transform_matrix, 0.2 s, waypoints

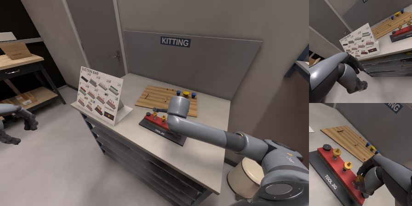R 501 -242 953, 0 1 -100, 83 -55 0, 18, tips 17 29 123, 25 63 124, 6 64 124, -13 41 62. L 450 301 1129, 0 0 -100, -96 29 0, 32, tips 17 -22 124, 26 -71 124, 6 -71 124, -13 -40 67. Base. Head -17 38. Camera 132 -24 1412, 75 -23 -62, -29 -96 0
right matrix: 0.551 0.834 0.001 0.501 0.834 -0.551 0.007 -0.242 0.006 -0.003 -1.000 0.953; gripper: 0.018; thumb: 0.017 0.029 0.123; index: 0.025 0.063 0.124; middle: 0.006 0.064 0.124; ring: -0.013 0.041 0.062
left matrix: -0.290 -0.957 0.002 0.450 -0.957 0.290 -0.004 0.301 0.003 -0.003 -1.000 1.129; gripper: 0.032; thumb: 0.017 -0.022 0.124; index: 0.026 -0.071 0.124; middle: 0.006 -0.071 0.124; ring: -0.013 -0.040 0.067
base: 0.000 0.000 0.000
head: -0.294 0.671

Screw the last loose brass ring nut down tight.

right matrix: 0.589 0.808 0.000 0.502 0.808 -0.589 0.007 -0.242 0.006 -0.004 -1.000 0.953; gripper: 0.006; thumb: 0.017 0.028 0.123; index: 0.025 0.064 0.124; middle: 0.006 0.065 0.124; ring: -0.013 0.041 0.064
left matrix: -0.290 -0.957 0.002 0.450 -0.957 0.290 -0.004 0.300 0.003 -0.003 -1.000 1.129; ring: -0.013 -0.040 0.066
